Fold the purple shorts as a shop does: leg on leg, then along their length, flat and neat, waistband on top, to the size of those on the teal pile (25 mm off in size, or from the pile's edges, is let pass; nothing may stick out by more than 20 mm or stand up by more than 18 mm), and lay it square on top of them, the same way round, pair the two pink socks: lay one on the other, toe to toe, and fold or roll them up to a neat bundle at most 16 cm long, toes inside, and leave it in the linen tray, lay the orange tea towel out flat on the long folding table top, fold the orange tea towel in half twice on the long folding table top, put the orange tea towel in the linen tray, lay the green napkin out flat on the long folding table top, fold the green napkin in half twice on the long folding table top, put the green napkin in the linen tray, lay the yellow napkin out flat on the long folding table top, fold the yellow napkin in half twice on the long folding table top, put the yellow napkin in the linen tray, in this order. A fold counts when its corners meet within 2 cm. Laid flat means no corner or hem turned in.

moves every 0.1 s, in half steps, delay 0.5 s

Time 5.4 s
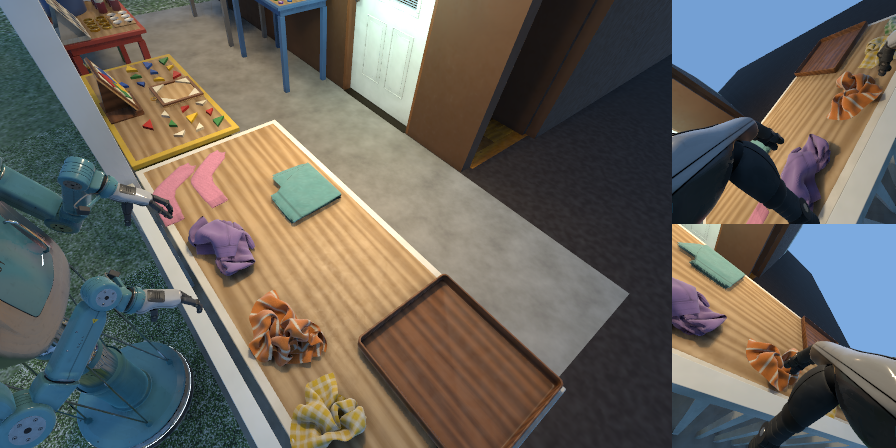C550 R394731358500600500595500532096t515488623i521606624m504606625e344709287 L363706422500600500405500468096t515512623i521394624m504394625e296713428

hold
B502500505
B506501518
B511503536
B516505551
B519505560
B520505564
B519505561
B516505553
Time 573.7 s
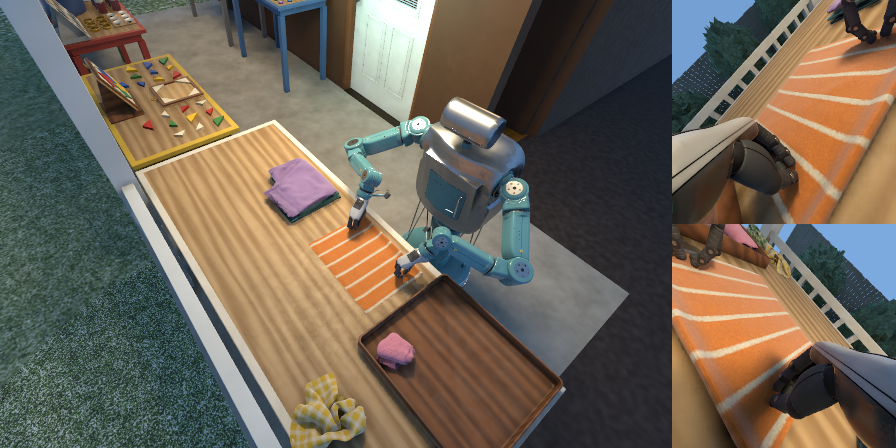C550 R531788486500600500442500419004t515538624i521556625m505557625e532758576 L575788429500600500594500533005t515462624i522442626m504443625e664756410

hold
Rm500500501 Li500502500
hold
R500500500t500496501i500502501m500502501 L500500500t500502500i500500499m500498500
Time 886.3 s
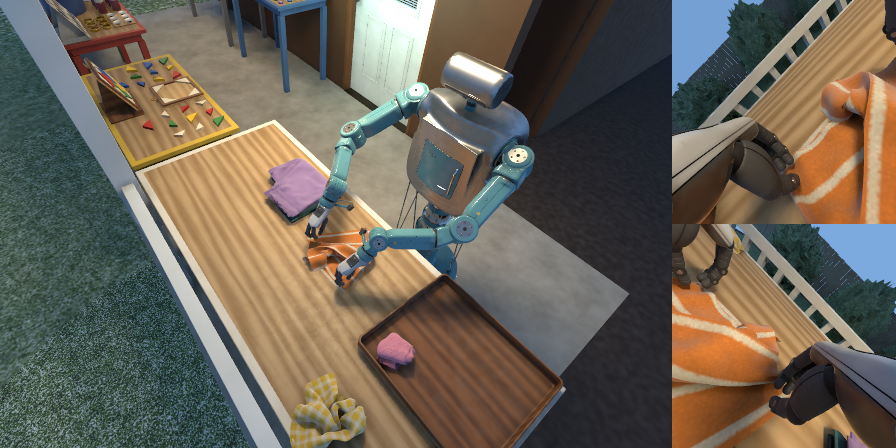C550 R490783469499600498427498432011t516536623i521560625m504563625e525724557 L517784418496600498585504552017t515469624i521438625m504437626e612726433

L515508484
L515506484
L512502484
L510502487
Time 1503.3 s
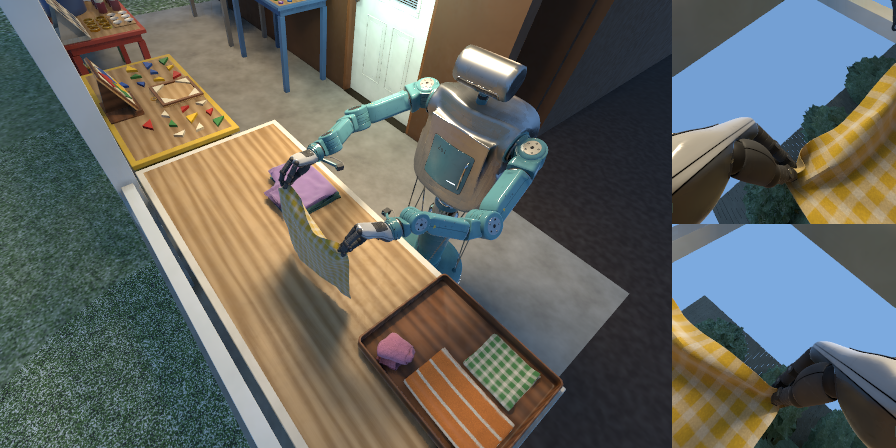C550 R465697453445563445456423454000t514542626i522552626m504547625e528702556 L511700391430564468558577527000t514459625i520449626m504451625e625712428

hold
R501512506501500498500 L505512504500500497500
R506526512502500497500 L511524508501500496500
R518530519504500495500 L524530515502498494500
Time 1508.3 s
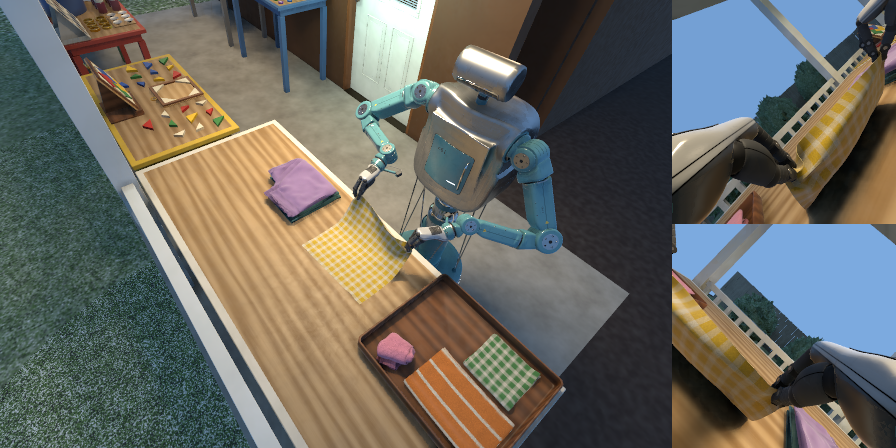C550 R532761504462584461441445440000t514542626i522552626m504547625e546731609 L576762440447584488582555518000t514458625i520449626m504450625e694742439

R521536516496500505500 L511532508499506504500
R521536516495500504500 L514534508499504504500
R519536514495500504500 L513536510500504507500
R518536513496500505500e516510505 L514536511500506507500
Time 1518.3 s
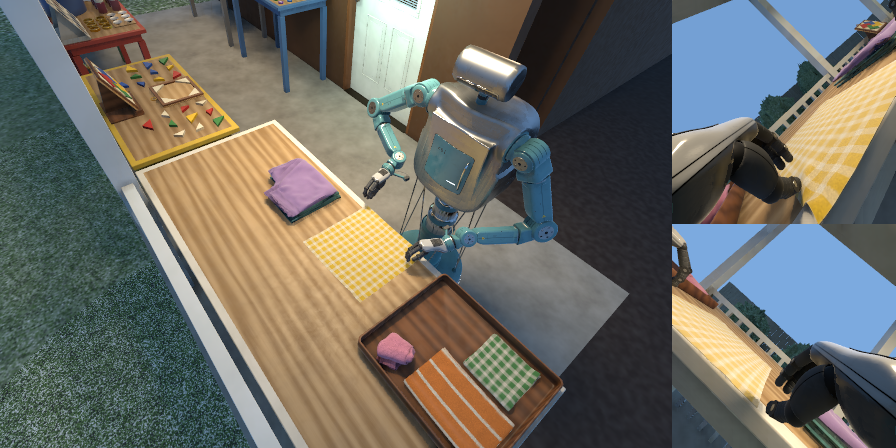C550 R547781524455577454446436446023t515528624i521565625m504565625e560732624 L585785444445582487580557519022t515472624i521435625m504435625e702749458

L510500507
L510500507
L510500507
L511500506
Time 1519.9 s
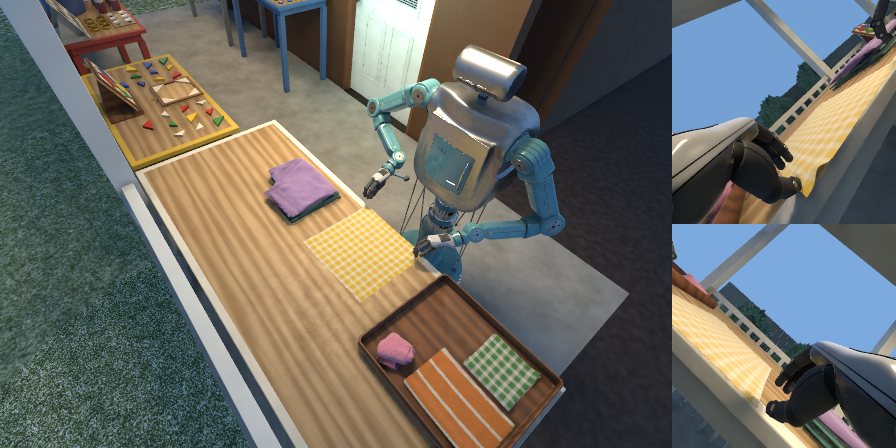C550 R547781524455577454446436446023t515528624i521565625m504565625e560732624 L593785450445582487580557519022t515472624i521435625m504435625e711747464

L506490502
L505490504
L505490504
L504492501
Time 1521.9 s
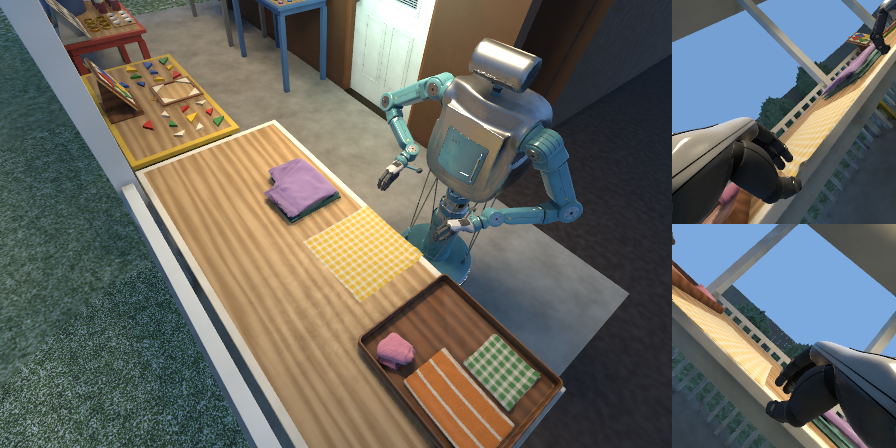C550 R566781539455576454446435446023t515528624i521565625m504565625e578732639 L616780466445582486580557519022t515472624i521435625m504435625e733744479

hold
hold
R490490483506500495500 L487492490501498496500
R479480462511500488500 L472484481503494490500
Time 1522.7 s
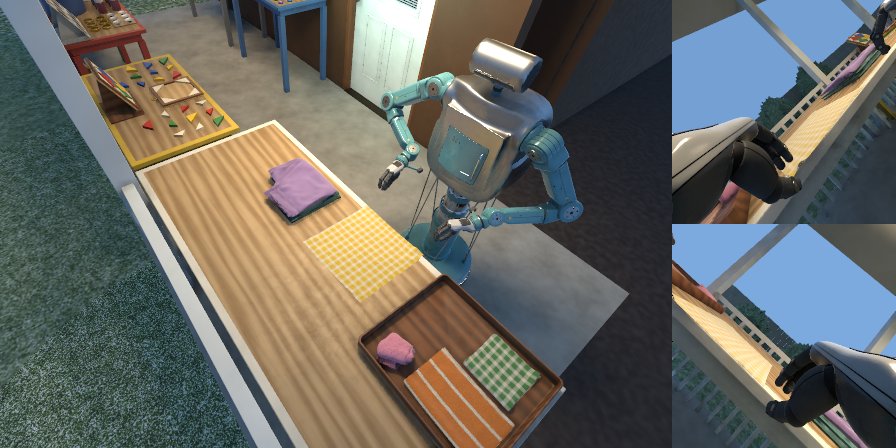C550 R564781538456578455445437445023t515528624i521565625m504565625e577732638 L614780465446583487581556520022t515472624i521435625m504435625e731744478

R445494431525500474500 L429494464510490473500
R440500430525500474500 L425500461513492470500
R437506430525500474500 L422504461512492467500
R435512433525500474500e460478407 L422510464512490467500
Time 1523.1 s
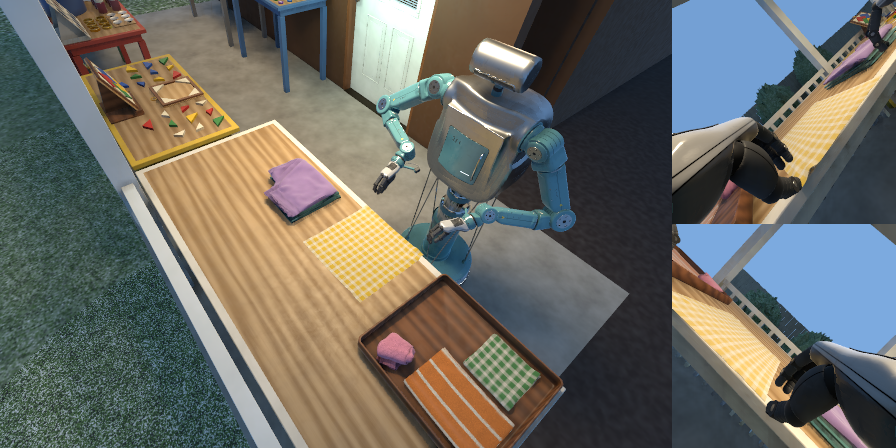C550 R556776524467589467438454437022t515528624i521565625m504565625e569734627 L604776458459590487585544528022t515472624i521435625m504435625e717748466

R440524440524500475500 L428522469513492470500
R449536449521500478500 L439536471512492474500
R470542470512500487500 L464540481508496483500
R490538490 L487536490
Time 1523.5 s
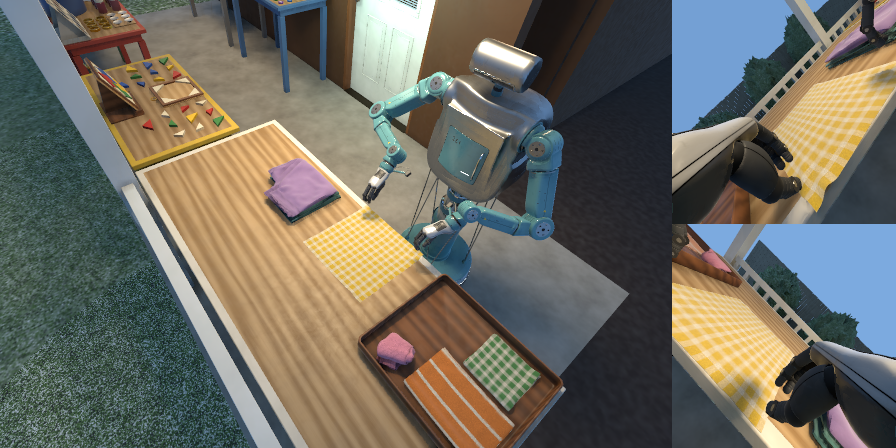C550 R544776510484598485431478431022t515528624i521565625m504565625e559733608 L589776451480598492590522537022t515472624i521435625m504435625e692750458

R500524503500500500500 L500522497
R502508501
L500502500
hold
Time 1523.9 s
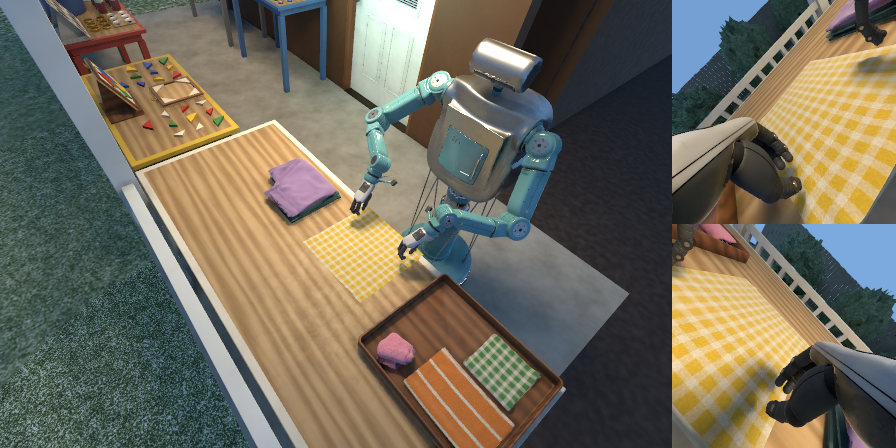C550 R534783500499600499430499429022t515528624i521565625m504565625e555730592 L577783445499600500590501543022t515472624i521435625m504435625e672747457

hold
hold
R500502500
R500504500 L500502500
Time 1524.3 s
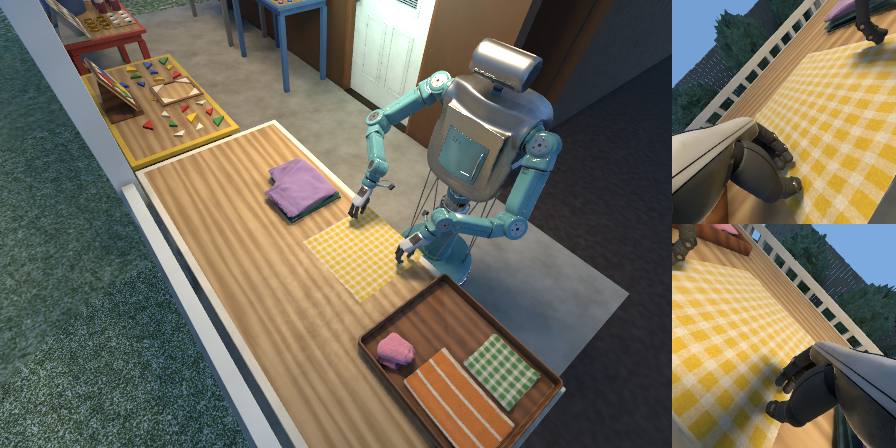C550 R534786500499600499430499429022t515528624i521565625m504565625e556731591 L577786445499600500590501543022t515472624i521435625m504435625e672748457

R500504500 L500504500
R500504500
L500502500
R500502500 L500502500
hold
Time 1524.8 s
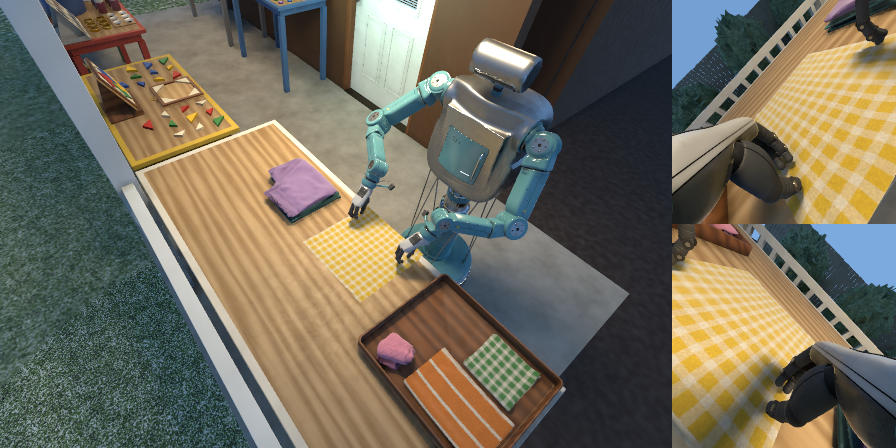C550 R534786500499600499430499429022t515528624i521565625m504565625e556731591 L577786445499600500590501543022t515472624i521435625m504435625e672748457

hold
hold
hold
R500502500 L500502500
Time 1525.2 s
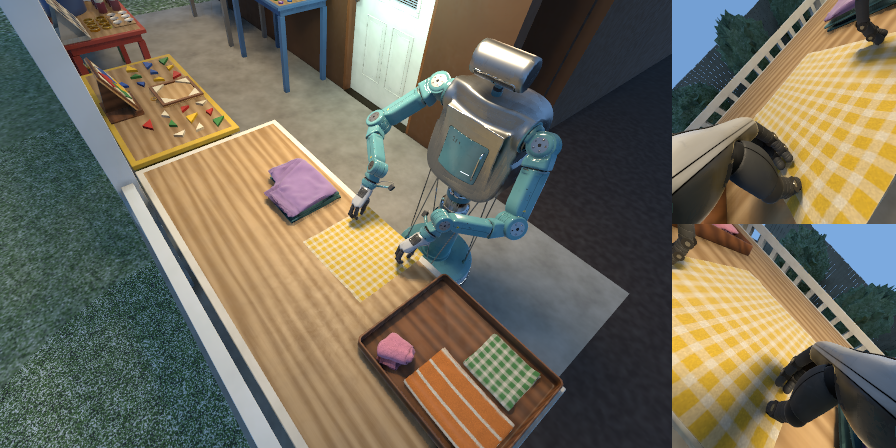C550 R534786500499600499430499429022t515528624i521565625m504565625e556731591 L577786445499600500590501543022t515472624i521435625m504435625e672748458

hold
R500504500 L500504500
hold
R500502500 L500504500
R500502500
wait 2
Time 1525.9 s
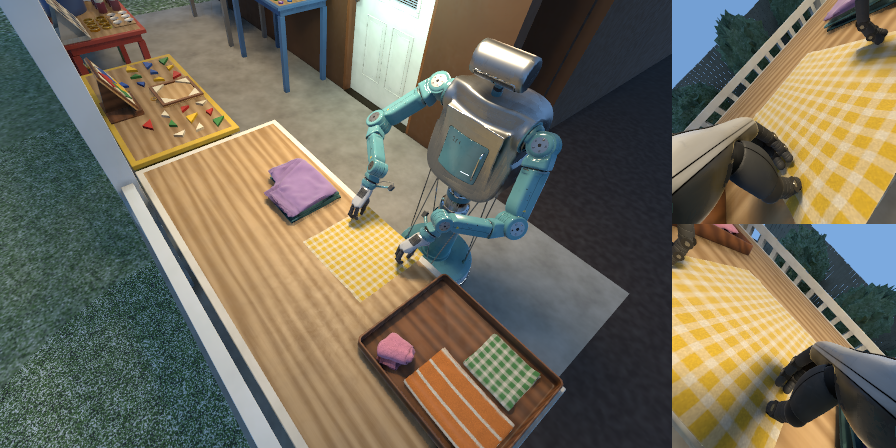C550 R534787500499600499430499429022t515528624i521565625m504565625e556732591 L577787445499600500590501543022t515472624i521435625m504435625e672748458

hold
hold
R500502500 L500502500
hold
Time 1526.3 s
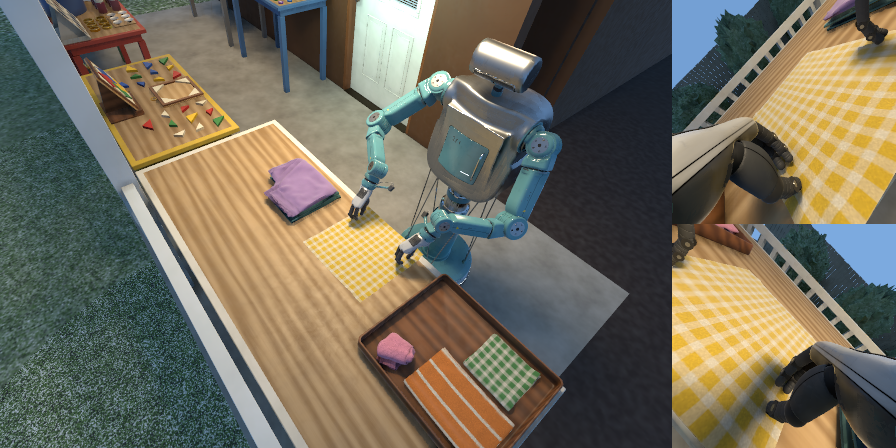C550 R534787500499600499430499429022t515528624i521565625m504565625e556732591 L577787445499600500590501543022t515472624i521435625m504435625e672748458

R500504500 L500504500
hold
R500502500
R500502500 L500502500
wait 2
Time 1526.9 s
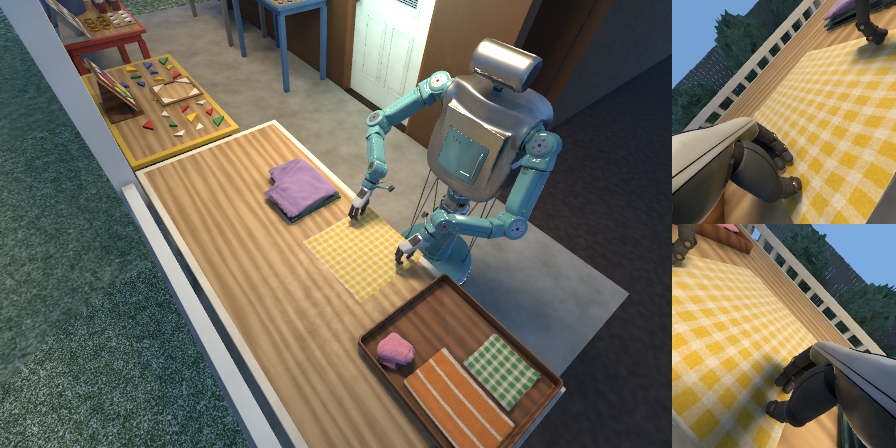C550 R534788500499600499430499429022t515528624i521565625m504565625e557732591 L577788445499600500590501543022t515472624i521435625m504435625e672748458

hold
hold
L500502500
R500502500
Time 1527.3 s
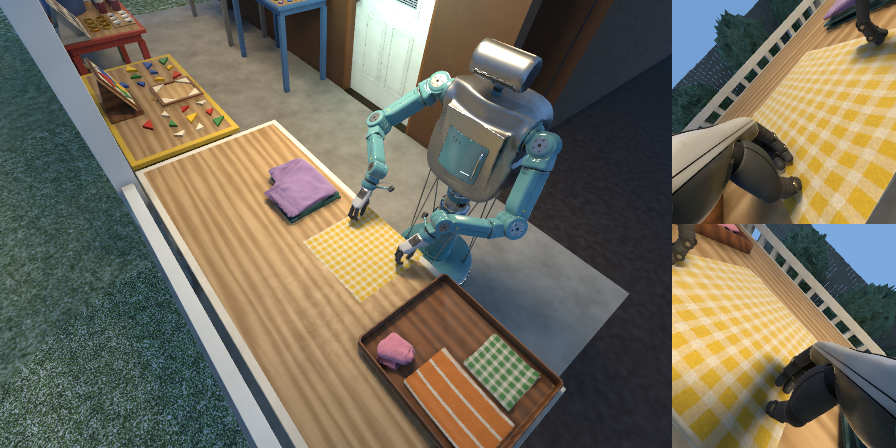C550 R534788500499600499430499429022t515528624i521565625m504565625e557732591 L577788445499600500590501543022t515472624i521435625m504435625e672748458

L500504500
hold
Rt500501500
R500504500
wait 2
R500502503 L502504501t501500500
R504502505 L503504502
R507502508 L506502505
R511502508t500498500 L510502507t501501501
R514502511 L511502508
R516502512 L512504507
R513502510t499497500 L511504506
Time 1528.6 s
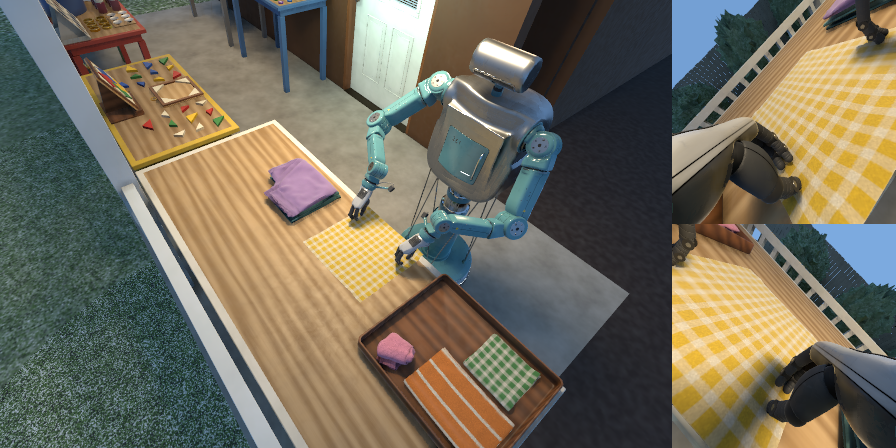C550 R534788501499600499430499429021t515530624i521565625m504565625e557732592 L577788445499600500590501543022t515471624i521435625m504435625e672748458

R508502509t499497501 L509504504
Lt500503501
R503502502 Lt500504500
hold
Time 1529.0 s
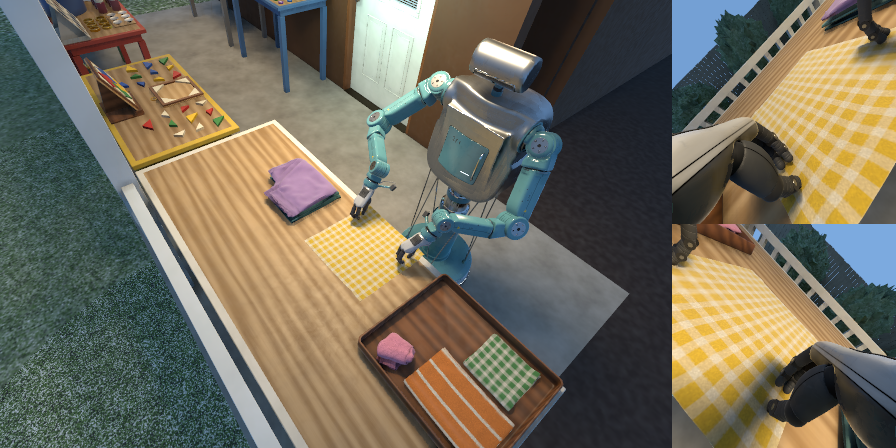C550 R537788503499600499430499429021t515530624i521565625m504565625e557733594 L579788447499600500591501542020t515470624i521435625m504435625e674749458

R500504500
Lt500503501
Rt501497500 Lt500503501
hold
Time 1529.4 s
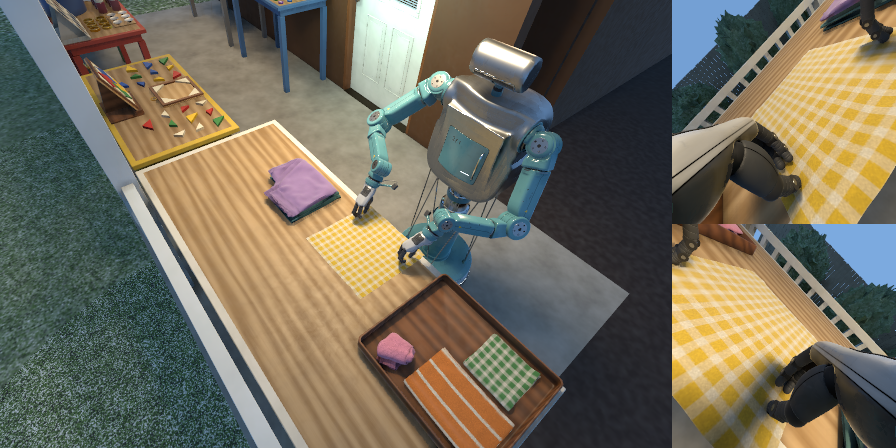C550 R538788504499600499430499429022t515529624i521565625m504565625e558733595 L580788447499600500591501542021t515470624i521435625m504435625e675749459

R502494501 L502494501
R502480501499498502500t501497501 L503480502499498502500
R502468501t500499500 L503468502t500501500
R503466502497500500500t500502500 L503466500t500498500
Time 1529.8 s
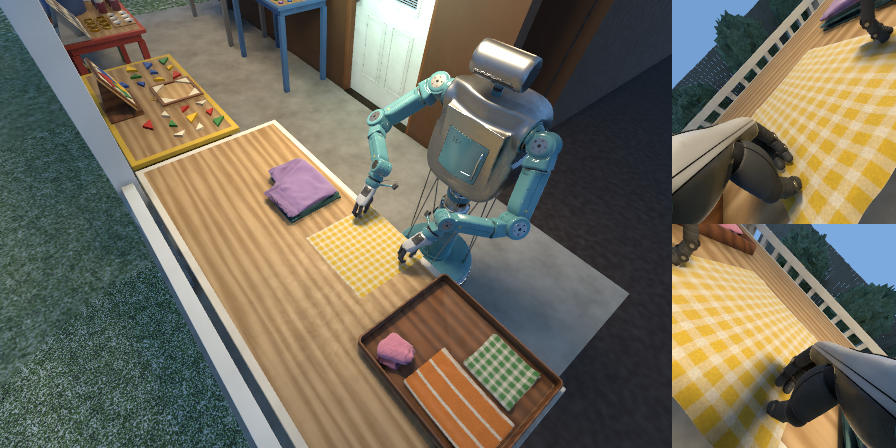C550 R538788504499600499430499429022t515529624i521565625m504565625e558733595 L580788447499600500591501542022t515472624i521435625m504435625e675749459

R502474501497500500500 L501476498499500502500
L500490500
hold
hold
hold
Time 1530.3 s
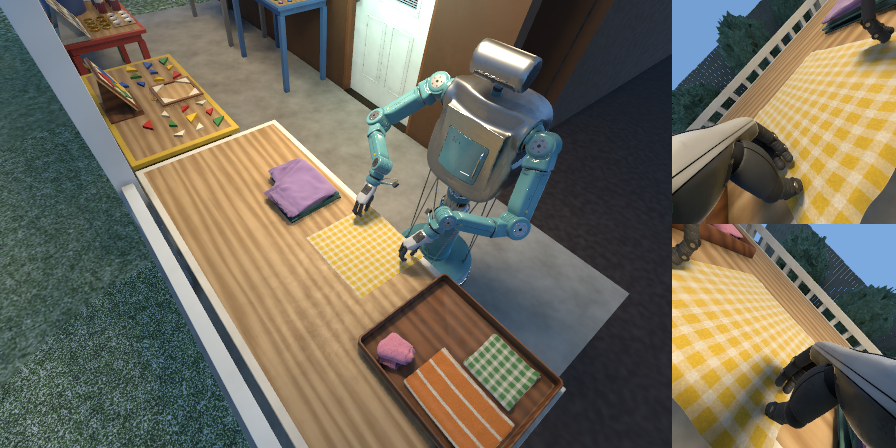C550 R539784505498600499430498428024t515526624i521565625m504565625e557732597 L581784448498600499590502543024t515474625i521435625m504435625e676749458

hold
L498500499
R501500498
hold
hold
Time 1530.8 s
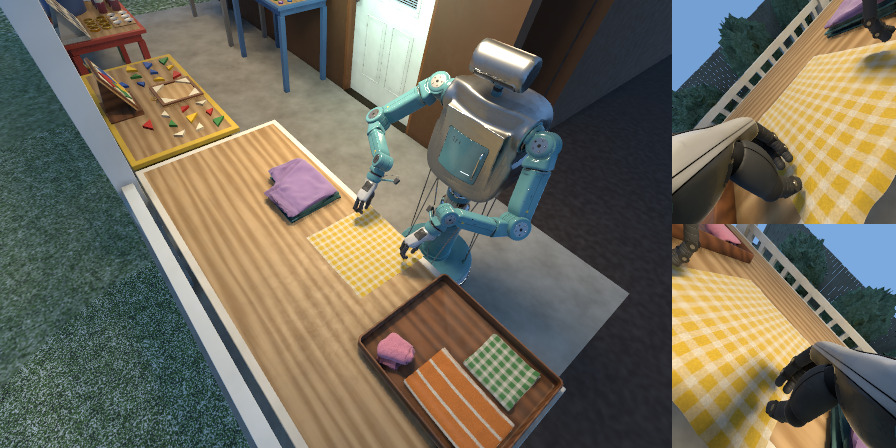C550 R539782505498600498430497429022t516528624i521565625m504565625e556731597 L581782448497600499590503543022t515472625i521435625m504435625e676749458

R507492510495500506500t500498500i500502500m500502500 L511492506497500508500m500499500
R516484522489500512500t500493500i500508500m500507500 L525484514494500515500t500506499i500494500m500494500
R526478535481500518500t500488500i500512500m500512500 L538480519490498523500t500512499i500489500m500488500
R531478541478500523500 L546480522487496528500t500511500i500490500
R535484544476500525500 L548484523484496531500i500494500
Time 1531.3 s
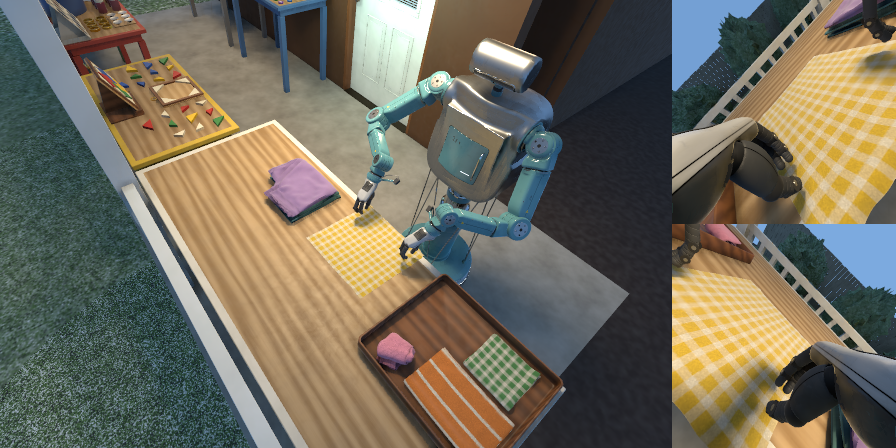C550 R539782504498600498430497429022t516528624i521565625m504565625e556731597 L581782447497600499590503543022t515472625i521435625m504435625e676749458

R534490541475500524500e531510566 L548490523484498531500
R534498538474500525500 L546498522484498531500
R532506537474502525500 L544504521483498532500
R531516536475502526500 L543514520483498532500
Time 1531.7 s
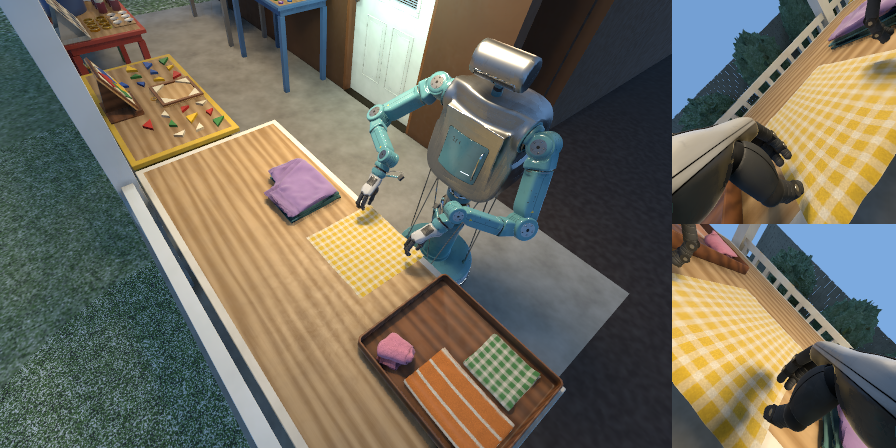C550 R543777510486598486432480430043t515518624i521576625m504576625e559733608 L587778451483598492588519544041t515481624i521425625m504425625e688752460

R528526533476500525500 L543522520483498532500
R524534525476500525500 L534530515484496531500
R515538516478500523500e539522515 L522536511484498528500
R508548506482500517500 L510548507487498520500
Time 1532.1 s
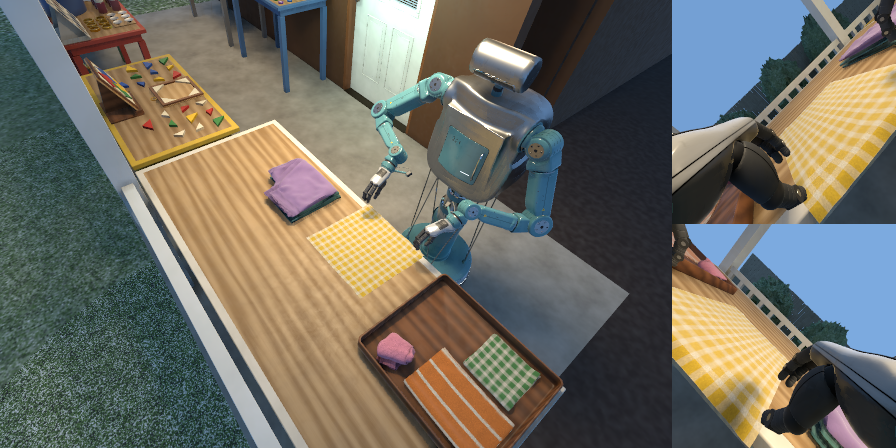C550 R550776518469590469437456436047t515516624i521577625m504578625e567736621 L596776455461590481580543542046t515484625i521423625m504423625e707753470

R502554501486498512500 L502556504492500514500
R500550497491498508500 L497552500496500509500
R498540499496500505500 L497542500495500506500
R497522498 L497524500498500503500
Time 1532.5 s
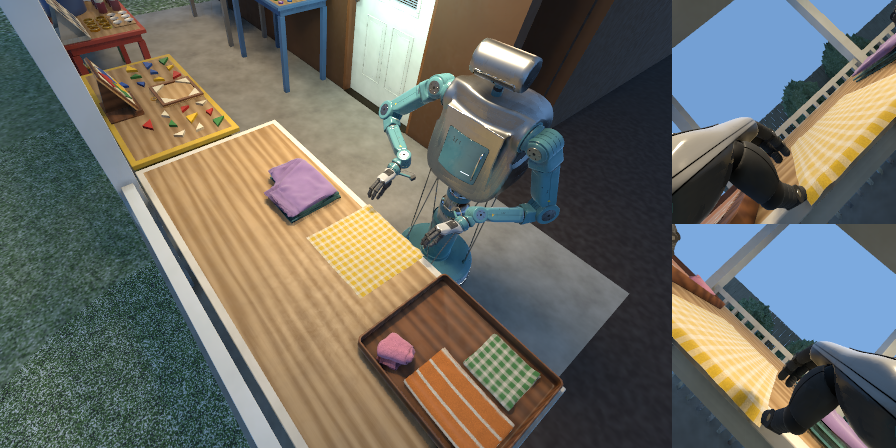C550 R554782523454576455446436446047t515516624i521577625m504578625e577740627 L602781457443576470567564537046t515484625i521423625m504423625e718755492

R498508499499500502500
hold
R500498500500500500500
hold
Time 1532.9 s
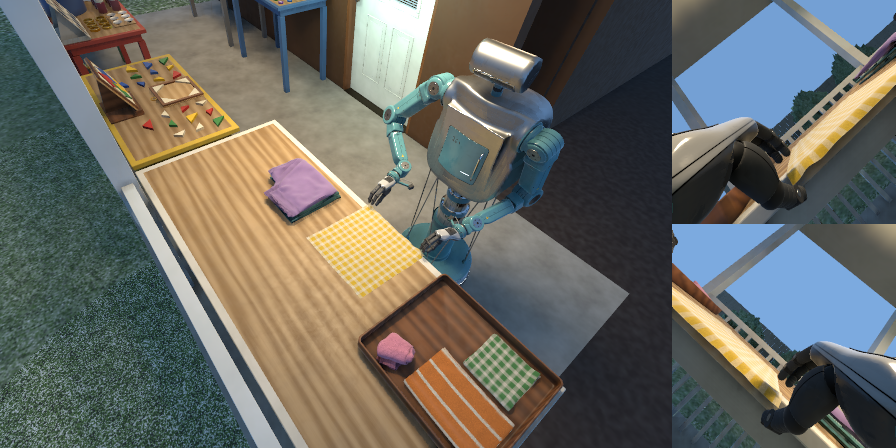C550 R554791522450570449451428450047t515516624i521577625m504578625e581745625 L602791458437570467562571533046t515484625i521423625m504423625e708756514

hold
hold
R490502493 L490500493
R481502486 L480502487
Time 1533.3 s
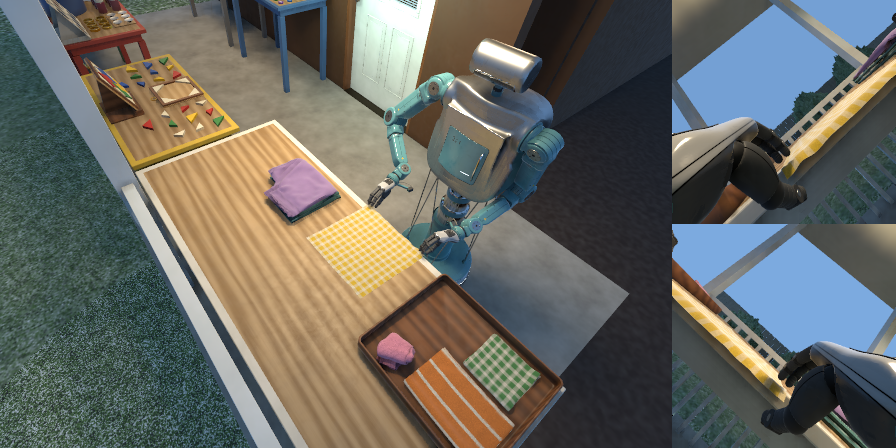C550 R554792522449569449452428450047t515516624i521577625m504578625e582745624 L602792458437570467562571533046t515484625i521423625m504423625e707756516

R477502480 L473504482
R478502479 L475502484
R480500477 L474500485
R483500480 L475500486500498500500
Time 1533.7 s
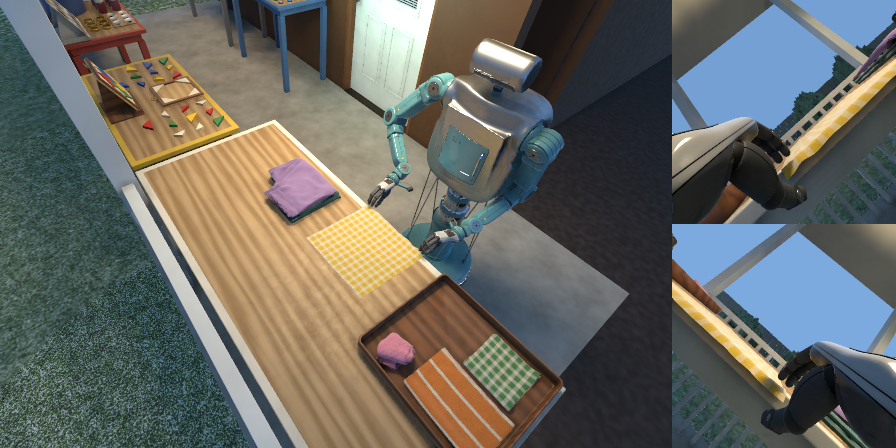C550 R553792522449569449452428450047t515516624i521577625m504578625e581745624 L601792457437570467562572533046t515484625i521423625m504423625e706757515

R490500487 L483500492
hold
hold
R499500502
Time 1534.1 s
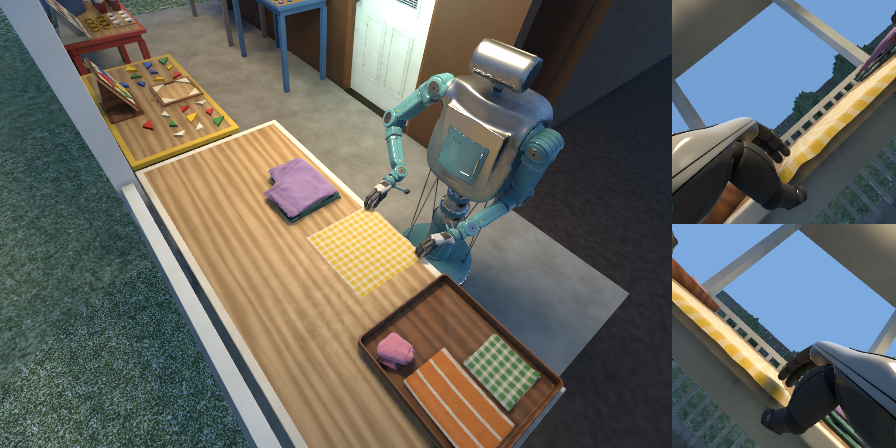C550 R548793517449569449451428450047t515516624i521577625m504578625e580746620 L596792454437570467562572533046t515484625i521423625m504423625e702759510

hold
R500498500t500506500i500495500m500495500 L500498500t500493500i500505500m500505500
R503494502i500490500m500490500 L504494501
R505490504i500496500m500495500 L506490502500502500500t500499500i500505500m500505500
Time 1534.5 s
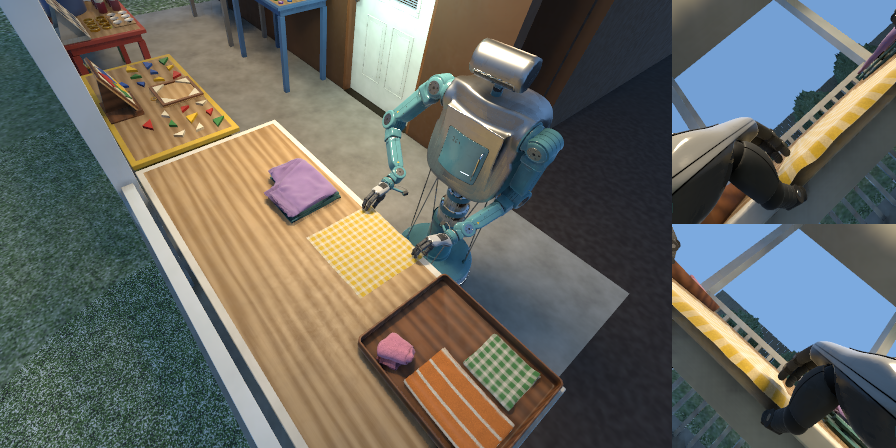C550 R547792516449569449452428450047t515516624i521577625m504578625e580747619 L594792453437570466561572534046t515484625i521423625m504423625e700759509

R505488504t500504500i500496500m500495500 L505488504i500505500m500505500
R503488502t500504500i500497500m500497500 L505490504i500505500m500505500
R502488504501500498500t500504500 L506490502t500494499i500501500m500501500
R502490504i500499500m500499500 L503492502t500496500i500502500m500502500
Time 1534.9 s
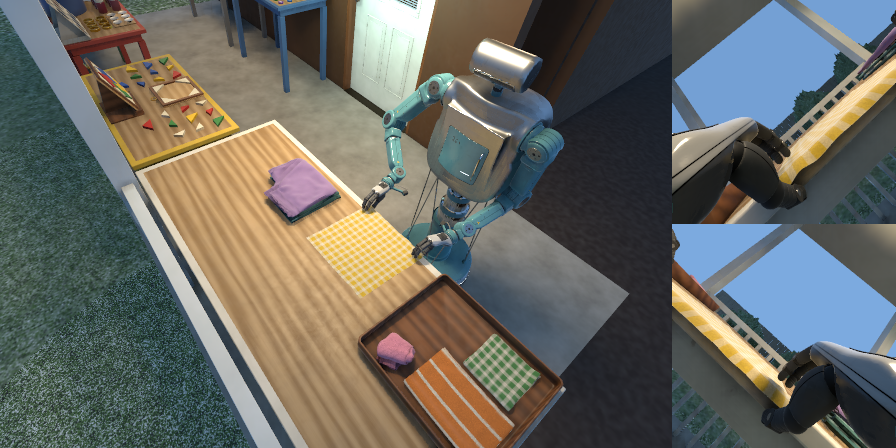C550 R547792516449569449452428450038t516520624i521573625m504573625e580746619 L594792453437570466561571534039t515481625i521427625m504426625e701759509

Rt500507498i500496499m500497499 Lt500494500i500501500
Rt500502500i500499500m500499500 Lt500498500
Rt499500500m500501500 Lt500493498i500505499m500503499
Ri500502501 Lt500498500i499500500m500501500
